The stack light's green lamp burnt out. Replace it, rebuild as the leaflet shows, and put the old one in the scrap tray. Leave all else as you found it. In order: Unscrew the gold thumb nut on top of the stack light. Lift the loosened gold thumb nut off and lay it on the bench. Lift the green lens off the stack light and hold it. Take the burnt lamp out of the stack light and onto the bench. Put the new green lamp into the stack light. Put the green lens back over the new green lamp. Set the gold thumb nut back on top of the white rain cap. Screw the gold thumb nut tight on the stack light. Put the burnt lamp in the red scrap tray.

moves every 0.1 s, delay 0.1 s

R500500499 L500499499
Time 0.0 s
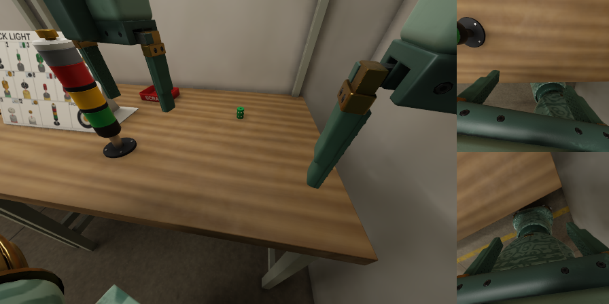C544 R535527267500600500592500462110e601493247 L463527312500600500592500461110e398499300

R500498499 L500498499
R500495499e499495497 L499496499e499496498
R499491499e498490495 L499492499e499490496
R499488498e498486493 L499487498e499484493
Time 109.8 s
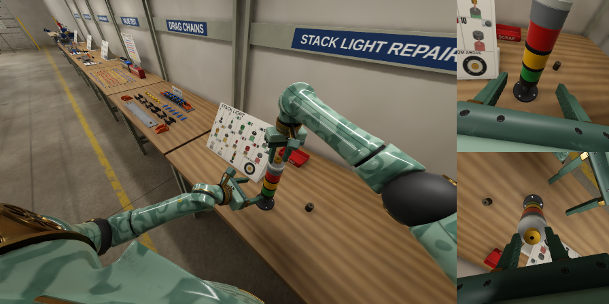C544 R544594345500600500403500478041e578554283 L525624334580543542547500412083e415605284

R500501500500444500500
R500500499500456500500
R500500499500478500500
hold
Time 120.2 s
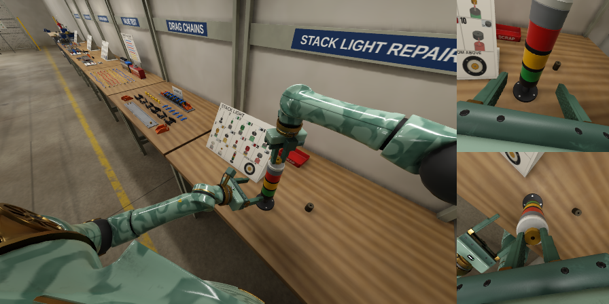C544 R544595345499600500600501510025e582537283 L525625335580543542547500412083e415605284

R500500499501557499500
R500500499500557499500
R500500499500556499500e494485500 Le500501500
R501500499500556499500
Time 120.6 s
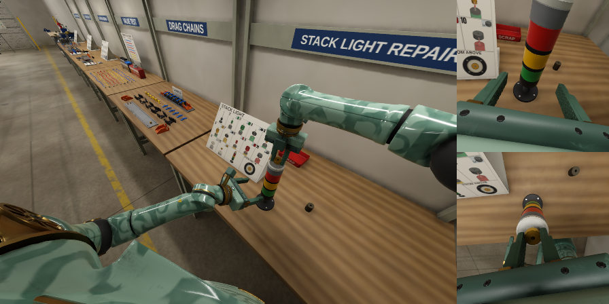C544 R544595345499600500574500432025e581532283 L525625334580543542547500412083e415605284

R501500499500557499500
R501500499500553499500
R501500499500534499500
hold
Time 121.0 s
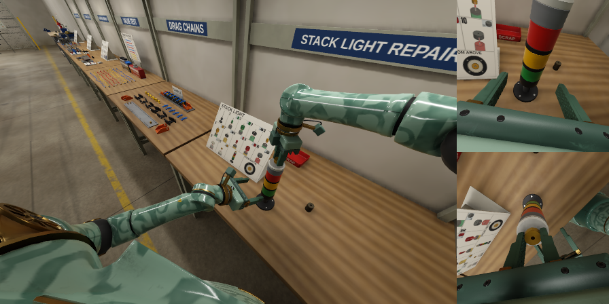C544 R544595345499600500502500400025e579526283 L525624335580543542547500412083e415605284

R501500499500502499500
hold
hold
R501500499500499499516
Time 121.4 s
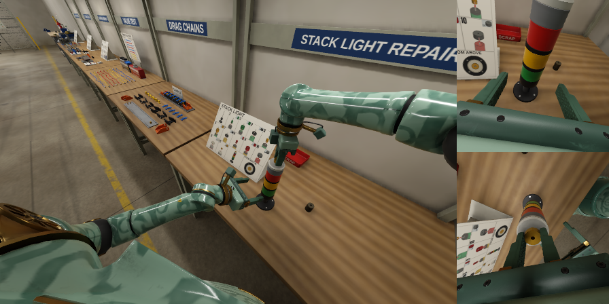C544 R544595345499600500490500401025e579525283 L525624334580543542547500412083e415605284

hold
hold
hold
R500499500500496499500
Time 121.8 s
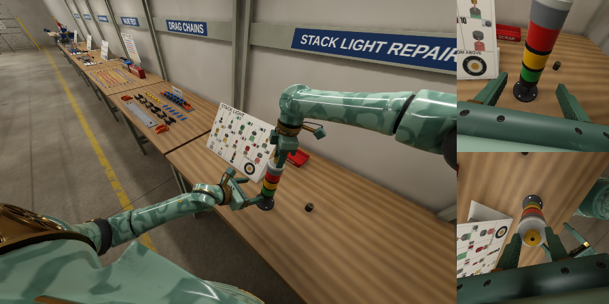C544 R544596345500600500490500400041e578525283 L525624335580543542547500412083e415605284

R500499500500477500500
R499500500500456500500
R500500500499445500500
R500500500499443500500e503511500
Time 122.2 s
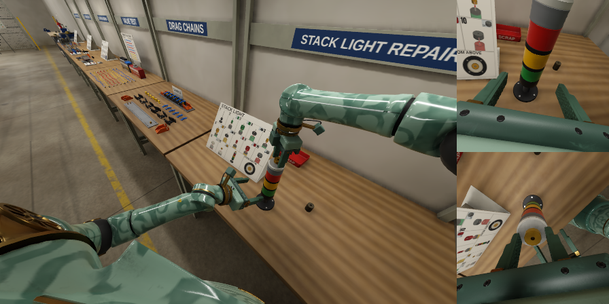C544 R544595345500600500523500403041e580527283 L525624334580543542547500412083e415605284

R500500499499444500500
R500500499500443500500
R500500499500443501500
R500500500499443500500
